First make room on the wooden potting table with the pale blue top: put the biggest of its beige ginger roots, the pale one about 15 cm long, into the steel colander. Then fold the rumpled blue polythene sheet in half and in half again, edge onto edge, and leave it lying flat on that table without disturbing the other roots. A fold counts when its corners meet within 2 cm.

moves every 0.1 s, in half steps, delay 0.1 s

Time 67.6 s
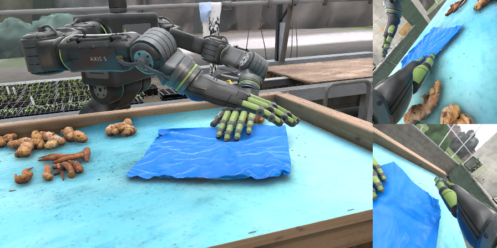C518 R523553396521598497597479487030t555604574i526644597m504653602r482645597l460623585e423512436 L528576455493598484543517589030t555396574i527356597m504346601r482355598l460377585e526527556

hold
hold
hold
hold
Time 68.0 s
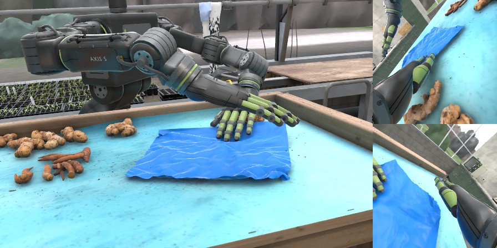C518 R523553396521598497597479487030t555604574i526644597m504653602r482645597l460623585e423512436 L528575455493599484543517589030t555396574i527356597m505347602r482355598l460377585e526527556

hold
hold
hold
Lm500514513
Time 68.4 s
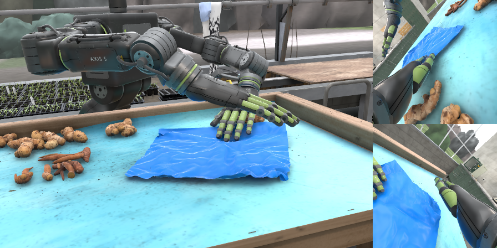C518 R523553396521598497597479487030t555604574i526644597m504653602r482645597l460623585e423512436 L528575455493598484543518589030t555396574i527356597m505347602r482355598l460377585e526527556

hold
hold
hold
hold
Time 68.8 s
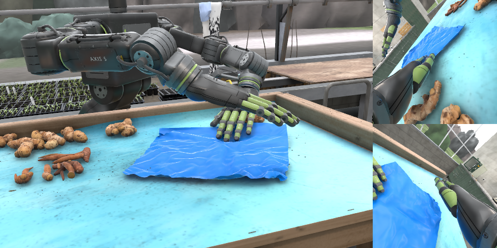C518 R523553396521598497597479487030t555604574i526644597m504653602r482645597l460623585e423512436 L528576455493598484543517589030t555396574i527356597m504347602r482355598l460377585e526527556

hold
hold
hold
hold
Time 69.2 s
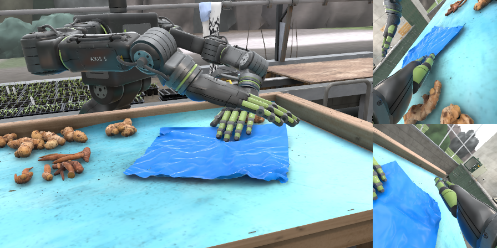C518 R523553396521598497597479487030t555604574i526644597m504653602r482645597l460623585e423512436 L528576455493599484543517589030t555396574i527356597m504347602r482355598l460377585e526527556

hold
hold
hold
hold
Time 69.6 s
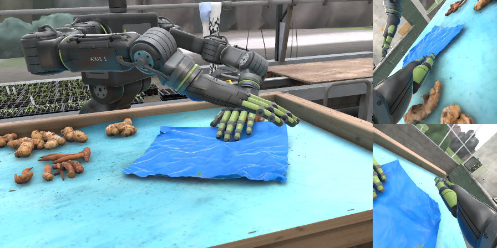C518 R523553396521598497597479487030t555604574i526644597m504653602r482645597l460623585e423512436 L528575455493599484543517589030t555396574i527356597m504347602r482355598l460377585e526527556

hold
hold
hold
hold
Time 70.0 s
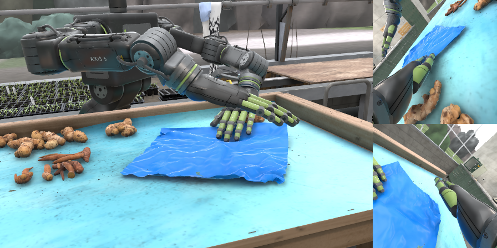C518 R523553396521598497597479487030t555604574i526644597m504653602r482645597l460623585e423512436 L528575455493599484543517589030t555396574i527356597m504347602r482355598l460377585e526527556

R496508502
R490520499500504500500
R480540497500508498500
R472556492500512496500
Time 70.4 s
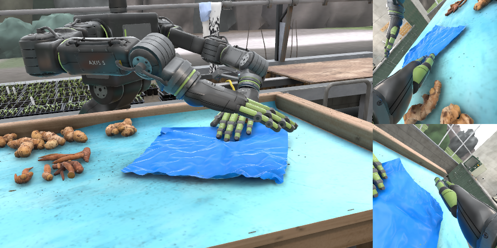C518 R521556396521598497597479485030t555604574i526644597m504653602r482645597l460623585e422513436 L528576455493599484543517589030t555396574i527356597m504346602r482355598l460377585e526527556

R470564492500512496500
R472562492498512498500
R480552497498508498500 Lm501514514
R490542501500504498500
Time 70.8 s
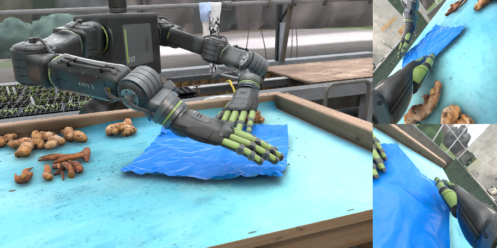C518 R515570393523597495594477477030t555604574i526644597m504653602r482645597l460623585e416517436 L528575455493599484543517589030t555396574i527356597m504347602r482355598l460377585e526527556

R498534502
R500530500 Lm501513513
R504522494 Lm501515514
R505512486
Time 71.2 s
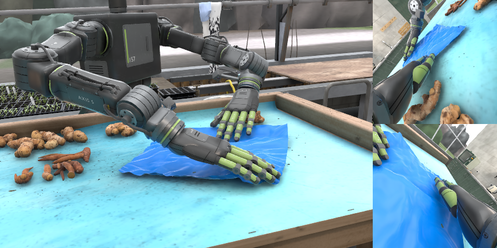C518 R515577393524597495594476476030t555604574i526644597m504654602r482645597l460623585e416520436 L528576455493599484543517589030t555396574i527356597m504346601r482355598l460377585e526527556

R505506480500500502500 Lm501513513
R507504478 Lm501515514
R507502478i500499500
R505502482m498497504
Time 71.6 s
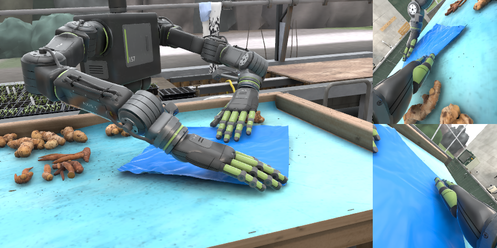C518 R517578389524597494594475477031t555604574i527644596m506655600r482645597l460623585e420523437 L528576455493599485543517589030t555396574i527356597m504346601r482355598l460377585e526527555

R503502490 Lm501515514
Rm496497504
hold
Rm495497504
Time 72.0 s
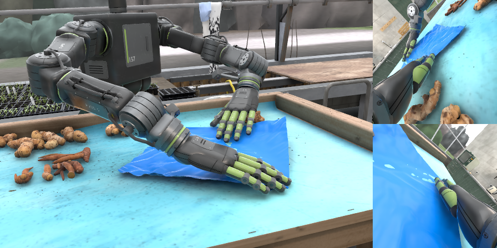C518 R518578387525597494594475477031t555604574i527643596m507655600r482645597l460623585e423524437 L528575455493599485543517589030t555396574i527356597m504346601r482355598l460377585e526527555

Rm494497503 Lm502516515
Rm495495505
Rm495495505 L498498504
L498488504
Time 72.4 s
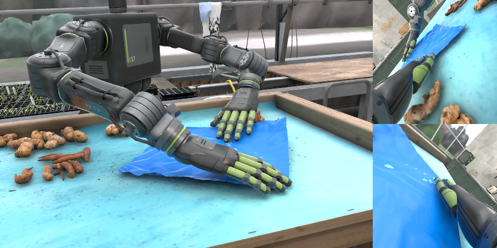C518 R518578387525597494594475477030t555604574i527643596m505655600r482645597l460623585e423524437 L528575455493599484543517589030t555396574i527356597m504346601r482355598l460377585e526527555

L494472506506498498500e506472496
Rm496495506 L486460507504496498500e518462507
Rm495494506 L469464512502492498500m502509508
L447474515502486498500m501500500
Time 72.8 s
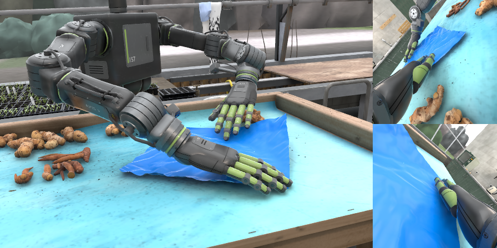C518 R518578386525597494594475477031t555604574i527643596m504655600r482645597l460623585e423524437 L526571456494599487540515590023t555396574i527356597m505360615r482355598l460377585e528523557

Rm497494507 L435484516500480500500m499488489
L431490518500480500500m499487488e517478515
Rm499494507 L433494520500482502500e511490513
Rm500494506e508494498 L439494518500482502500m499496496e504504508
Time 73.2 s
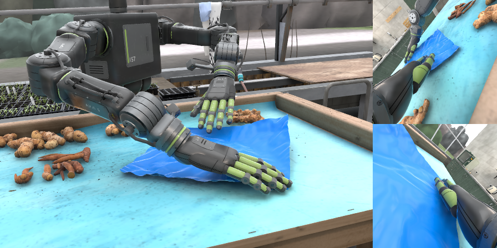C518 R518578387525597494594475477030t555604574i527643596m502655601r482645597l460623585e423524437 L513568460497599487528513595029t555396574i527356597m505349605r482355598l460377585e534517563

Rm500493507 L453496513500484502500e500508502
L467496508500490502500
Rm500493507 L484496505500494500500m500500499
Rm501493507 Lm500501500
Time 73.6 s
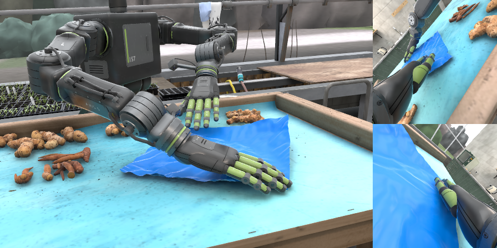C518 R518578386525597494594475476030t555604574i527643596m503654601r482645597l460623585e423523437 L504568462497599487518514597030t555396574i527356597m504346602r482355598l460377585e535518564

L498498504
Rm501493508
Rm501492508 Li499502502m500499500r500502502
Rm501493508
hold
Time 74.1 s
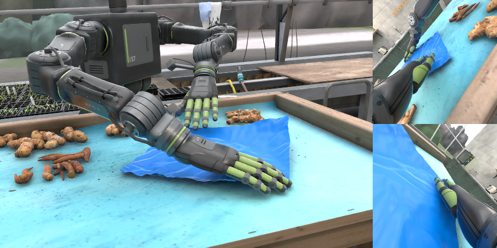C518 R518578386525597494594474476030t555604574i527643596m504654601r482645597l460623585e423523437 L504568462498599487518514597030t555396574i526358598m504346601r482356599l460377585e535517564

Rm501493508
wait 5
Rm501493507
hold
hold
L500506502
L500514502
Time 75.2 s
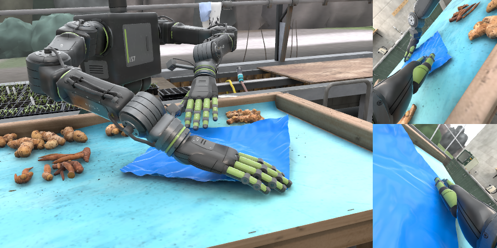C518 R518578386525597494594474476030t555604574i527643596m504653602r482645597l460623585e423523437 L504568462498599487518514597029t555396574i526358599m504346602r482357599l460377585e535517564

L500524504e496526500
R498502506 L502528504e494542502
R498494506 L502526504
R498482506 L502518502
